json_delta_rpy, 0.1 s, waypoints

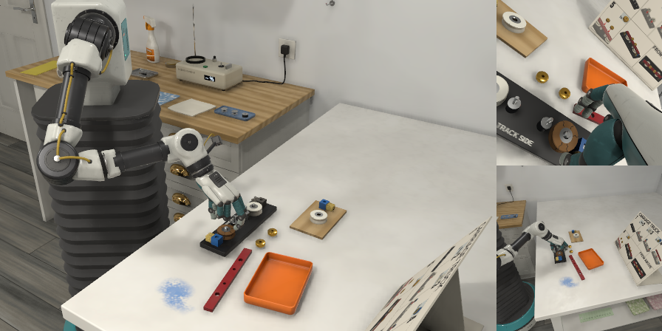R 358 -418 68, 0 0 -100, 81 -58 0, 60, tips 15 9 125, 24 84 125, 7 85 125, -10 40 66, -21 39 59. Base. Camera 364 -1542 825, 4 88 -47, 100 -4 1

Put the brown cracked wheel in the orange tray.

{"arm": {"position": {"x": -0.3, "y": -0.2, "z": -11.6}, "grip": 0.62, "index": {"index_x": -0.1, "index_y": -0.1, "index_z": -0.1}, "middle": {"middle_x": 0.2, "middle_y": -0.1, "middle_z": -0.1}, "ring": {"ring_x": -0.1, "ring_y": -0.1, "ring_z": -0.9}, "little": {"little_x": 0.2, "little_y": 0.0, "little_z": 0.1}}, "base": {"forward": 0.1, "left": 0.0, "turn_left": 0.0}}
